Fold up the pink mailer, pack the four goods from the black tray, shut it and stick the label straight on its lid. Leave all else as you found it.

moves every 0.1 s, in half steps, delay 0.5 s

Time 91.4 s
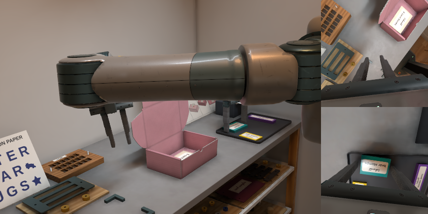C518 R578661673500600500573500568118e647564632 L464621539514598516598485509040e460546444

R503484499500500500494
R504468497
R504438497
R505420496
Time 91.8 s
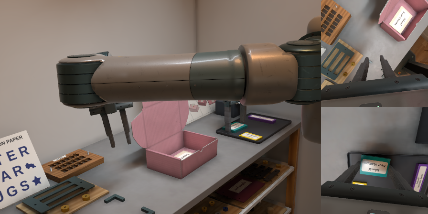C518 R578661673500600500573500568098e648564632 L464621539514598516598485509040e460546444

R503432495
R502460497
hold
hold
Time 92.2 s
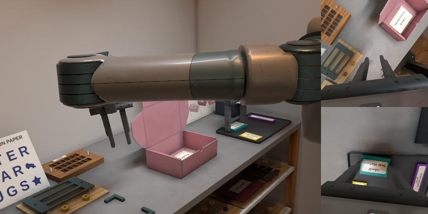C518 R579659673500600500573500568098e649562632 L464621539514598516598485509040e460546444

hold
hold
R482470467500498500500
R463446436500496500500
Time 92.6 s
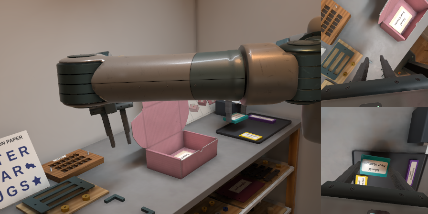C518 R579649672500600500573500568098e651558633 L464621539514598516598485509040e460546443

R442432406500494500500e482468504
R434438392500494500500e466470504
R431452386498494499500
R429464385498494499500
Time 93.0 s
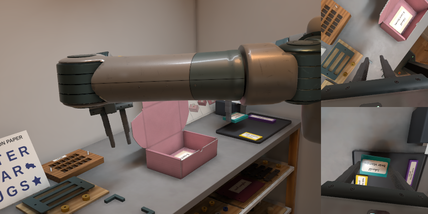C518 R579649672500600500573500568098e651558633 L464621539514598516598485509040e460546444

R429474385498492499500
R428480387
R427486388499494502500e429496495
R426490390499494502500
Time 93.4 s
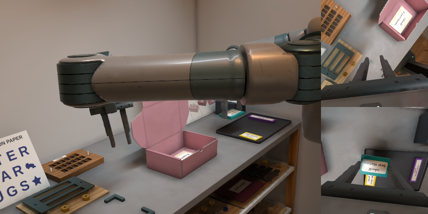C518 R570640658500600501571500570098e649553633 L464621539514598516598485509040e460545444

R422492393500494500500
R418490392498494499500
R414492395
R414498395499496502500e400508474
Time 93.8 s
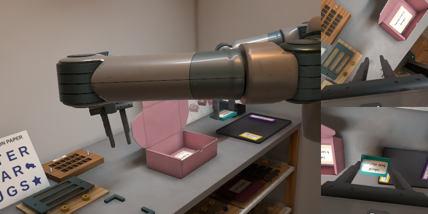C518 R558636640500600500568499573098e640552633 L464621539514598516598485509040e460545444

R411500398499496502500e392508467
R410500399499496502500e392504463
R410506399499496502500
R412516403499496502500
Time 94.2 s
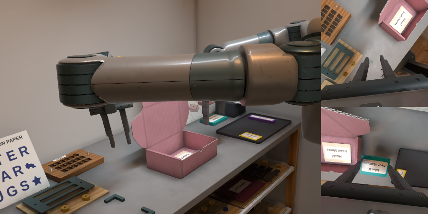C518 R545635622501600500566499575098e626552631 L464621539514598516598485509040e460546444

R420540414
R432566430502496501500
R456596455
R479610477e464564466
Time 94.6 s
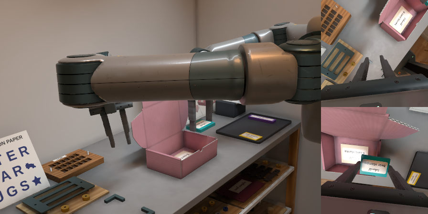C518 R530635606501600500564500576098e609553625 L463621539514598516598485509040e460545444

R498598492
R504572497
R504542497499500502500
R504524497
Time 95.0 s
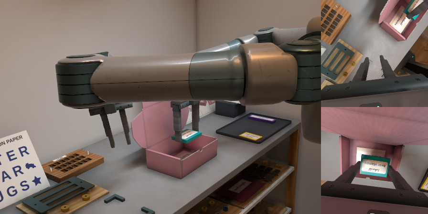C518 R516642592501600500563500578098e595560617 L463621539514598516598485509040e460545444

hold
R503504499500500500514
R503502499500500500509
hold
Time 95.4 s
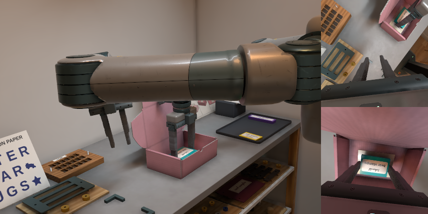C518 R515658590500600500563500578098e593568614 L463621539514598516598485509040e460545443

hold
R503494499
R503476499
R503454499
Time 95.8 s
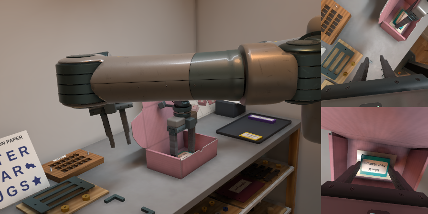C518 R515660590500600500562500578112e593569614 L463621539514598516598485509040e460545443

R501428498
R501412498
R502402501e499444511
R510406508
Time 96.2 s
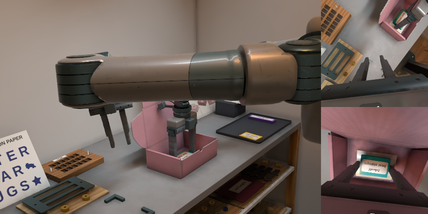C518 R514660590500600500562500578107e593568614 L463621539514598516598485509040e460545443

R536434538500502500500
R564464570498504499460
R586486601498504499460
R594490612500504500460e602490548
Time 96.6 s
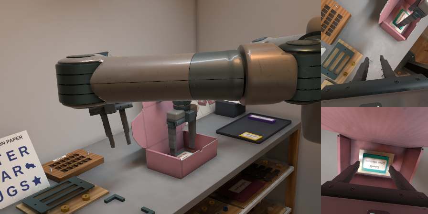C518 R514649590500600500562500578107e594561616 L463621539514598516598485509040e460545443

R597492614500504500460e602486543
R600492608500504500460
R601492607500506500470
R605494604
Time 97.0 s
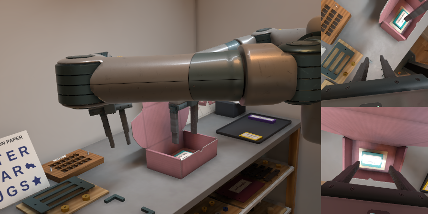C518 R520639596500600500563500577083e603556622 L463621539514598516598485509040e460545443

R615498598501506498500e606494523
R625506588501506498500e616492519
R635512571501508498500
R639516555500508500500
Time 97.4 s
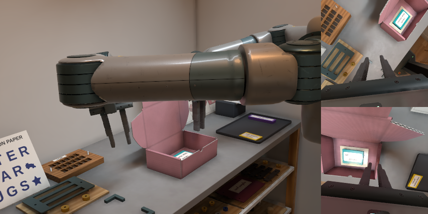C518 R536637615500600500565500576006e621554629 L464621539514598516598485509040e460546443

R639524546500508500500
R634532543500508500500
R627548539500508500500
R618556534
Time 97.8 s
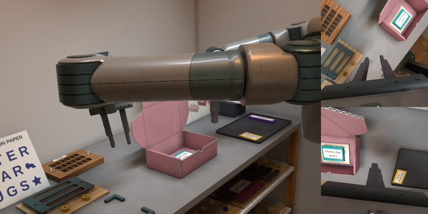C518 R554638631500600500568500574000e641553633 L463621539514598516598485509040e460546443

R585546520499504497500e560506490
R547524510e528502495
Re503498499
hold
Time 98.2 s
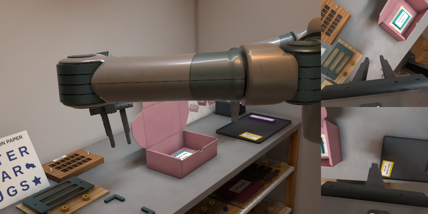C518 R576642639499600500571500571000e662555632 L464621539514598516598485509040e460546443

hold
hold
R502526497500502500500
R502552497
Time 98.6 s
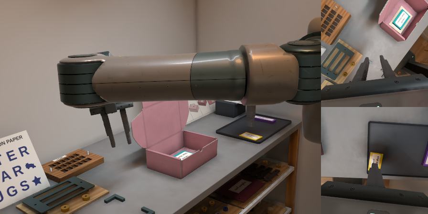C518 R590649643500600500572500569000e670556631 L464621539514598516598485509040e460546444

R503564495
R502552497
R503534495
R504520497
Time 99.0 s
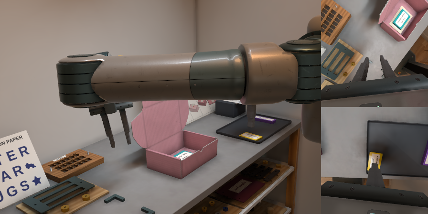C518 R590649643500600500572500569000e670556631 L464621539514598516598485509040e460545444

R509512500
R514506508
R522506514
R524504518
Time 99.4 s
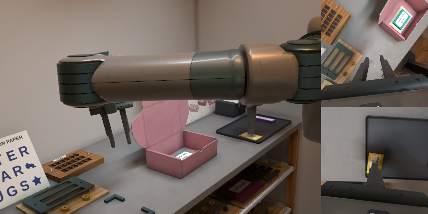C518 R590659643500600499573500568000e668560631 L464621539514598516598485509040e460545444

R520492513
R514476508
R506464501
R503456499502500501540e503480502
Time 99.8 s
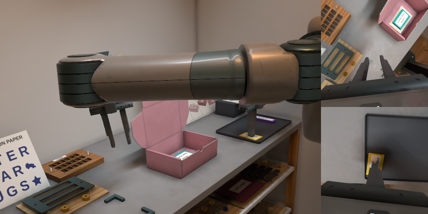C518 R591660643500600500573500568000e669560630 L464621539514598516598485509040e460545444

R502458497500500500540e503480502
R502460497500500500540e501480503
R502472497500500500530
hold
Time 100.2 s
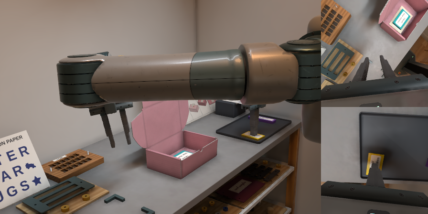C518 R593658646500600500573500568000e672559630 L464621539514598516598485509040e460545444

hold
hold
hold
hold
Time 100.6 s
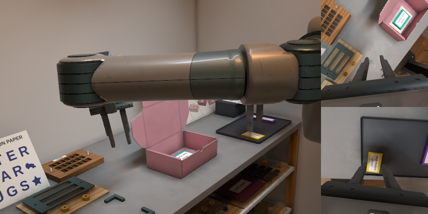C518 R594652646500600500573500568069e673556630 L464621539514598516598485509040e460546444

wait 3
R498522499
R496542500500500500503
R498556499
R498550499500500500496
R503538499
R503524499
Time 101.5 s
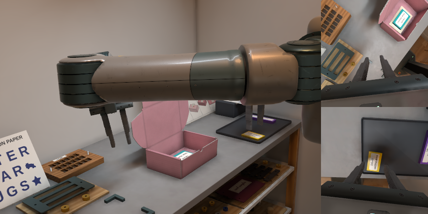C518 R594651646500600500573500568070e673556630 L464621539514598516598485509040e460546444

R501512498
hold
hold
hold
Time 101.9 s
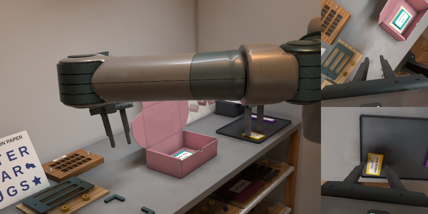C518 R593659646500600500573500568069e671560630 L464621539514598516598485509040e460546444

R501498498500500500480
hold
hold
hold
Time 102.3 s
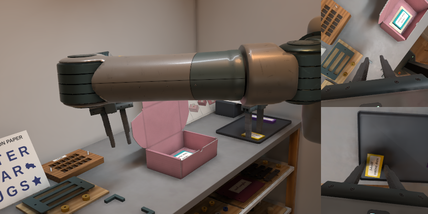C518 R593662646500600500573500568069e670561630 L464621539514598516598485509040e460546444

R502490497
R500474496500500500493
R497450496
R499422497500500500504
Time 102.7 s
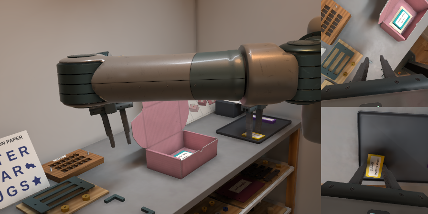C518 R593662646500600500573500568054e670561630 L464621539514598516598485509040e460546444

R499422497
R501444498
hold
hold
hold
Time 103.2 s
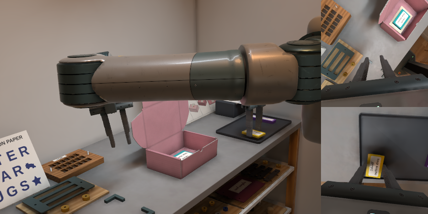C518 R593656646500600500573500568054e672558630 L464621539514598516598485509040e460546444

hold
hold
hold
R466468488500498500500e466488508
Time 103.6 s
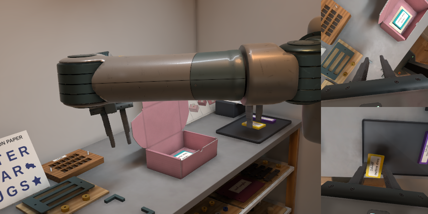C518 R593649646500600500573500568054e673556630 L464621539514598516598485509040e460546444

R429444476500496500500e438480513
R392432463500494500500e408476517
R380440456501492498500
R375454453501492498500
R374464450500492500500
R374474446501492503500
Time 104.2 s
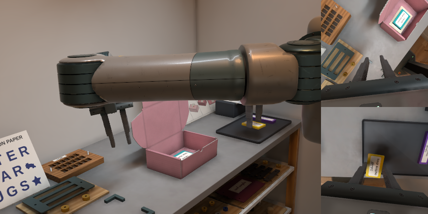C518 R591647645500600500573500569054e670554631 L464621539514598516598485509040e460545444

R375480442501492503500
R380486428e374504487
R389492415500494500500e379500483
R397496401500494500500
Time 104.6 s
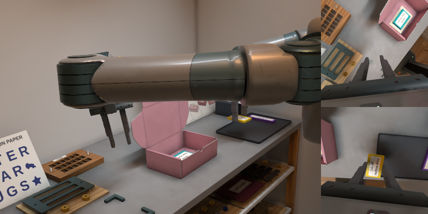C518 R571638639501600500570500572054e652552633 L463621539514598516598485509040e460546444

R402496393
R405496392501496503500
R406496393501496503500
R406502393499496502500e385506456
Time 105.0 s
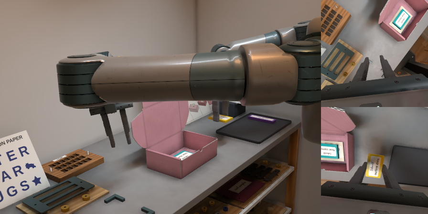C518 R551635629500600500567500574054e632552632 L464621539514598516598485509040e460545444

R406512393500496500500e382512448
R412538403500496500500e393528445
R425564421e409548445
R448584450499498502500e436556455
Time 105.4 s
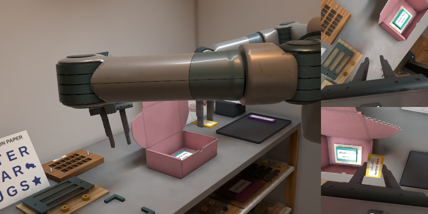C518 R534635612500600500565500576054e615554627 L463621539514598516598485509040e460545444

R472586475
R490576492
R501562498
R503542499
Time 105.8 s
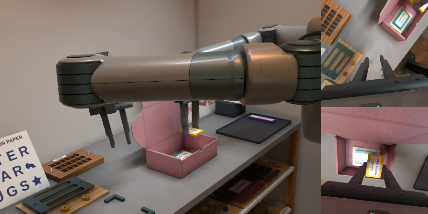C518 R519638596501600500563499577054e597557619 L463621539514598516598485509040e460545444

R504526500
R504512500
R504504500502500501515
hold
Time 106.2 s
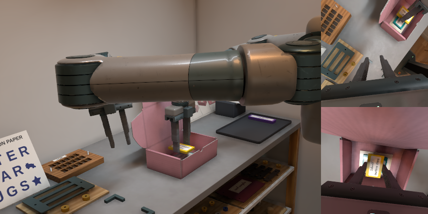C518 R513652591501600500563500578054e593565615 L463621539514598516598485509040e460545444

hold
hold
R502496501
R504480500
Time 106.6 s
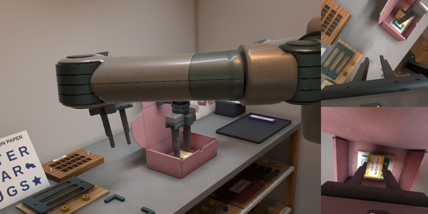C518 R513657591500600500563500578054e593567614 L463621539514598516598485509040e460545443

R504458500
R503436502
R503422502e500456509
R503416499e498452508
R509418505e501450510
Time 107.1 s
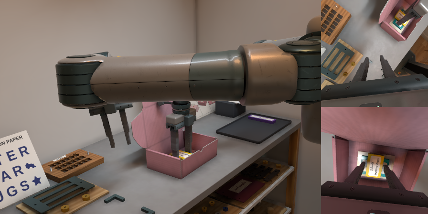C518 R514657591500600500563500578069e593567614 L463621539514598516598485509040e460545443

R532440534
R561464571498500499484
R589484602
R604490617498502499500
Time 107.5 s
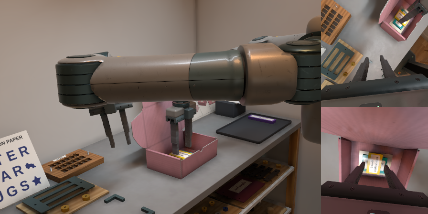C518 R514647591500600500563500578069e594560616 L463621539514598516598485509040e460545443

R609490620e612490546
R607488617500502500500e607488539
R601492614e602490531
R599498610e594496525
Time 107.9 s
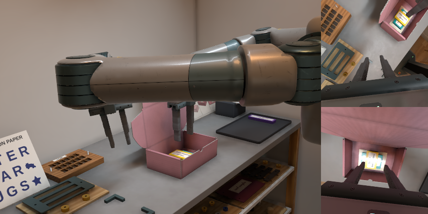C518 R519638598500600500563500578053e602555622 L463621539514598516598484509040e460546443

R600502608501502498500e592498519
R601504607e592498515
R604504606e587496512
R605504604500502500500
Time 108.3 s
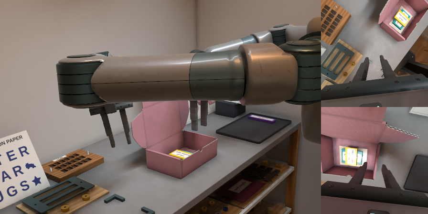C518 R536636617500600500563500577053e622553629 L464621539514598516598485509040e460545443

R604504601
R602504600
R605508600
R608508602503502499500e563500498
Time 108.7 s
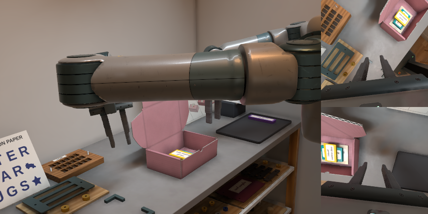C518 R552637635500600500564500577053e638553632 L463621539514598516598485509040e460545443

R610508603e559498496
R608506602e550498496
R607504599500502500500e544502495
R607506596e538504494
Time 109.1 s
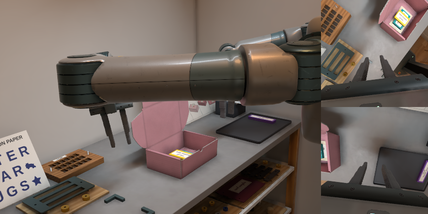C518 R569638652500600499565501576053e652553633 L464621539514598516598485509040e460546443

R608516597e525510496
R607530596e514516496
R604544597503502499500
R595546592
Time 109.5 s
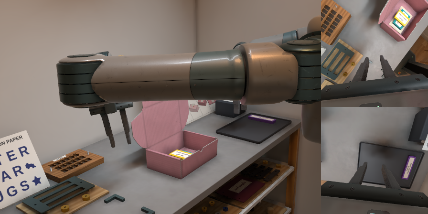C518 R586640670500600500565500576053e662553632 L464621539514598516598485509040e460545444

R569534566
R538518535
hold
hold
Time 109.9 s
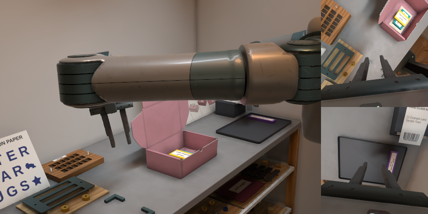C518 R604643686500600499566501575053e667555632 L464621539514598516598485509040e460546444

hold
hold
hold
R499526497
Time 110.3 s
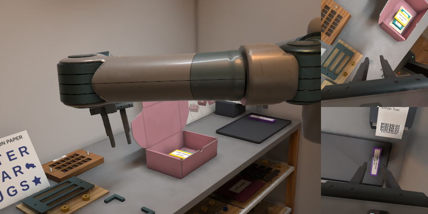C518 R615649697500600499566501575053e665558631 L464621540514598516598485509040e460546444

R499552497
R499564497
R500556500500500500500
R499538497
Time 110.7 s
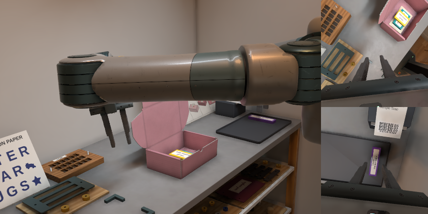C518 R615649697500600500566500575053e666558631 L464621539514598516598485509040e460546444

R500524496
R502512497
hold
hold
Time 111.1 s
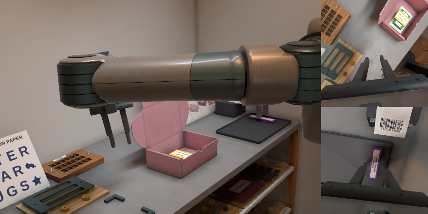C518 R615658697500600500566500575053e662563631 L464621539514598516598485509040e460546444

hold
R500498496500500500476
hold
hold
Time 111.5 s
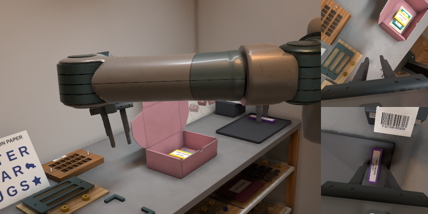C518 R615662697500600500566500575053e661565631 L464621539514598516598485509040e460546444

hold
R501494498
R499482497500500500493
R499464497500500500504
R500434496e509464505
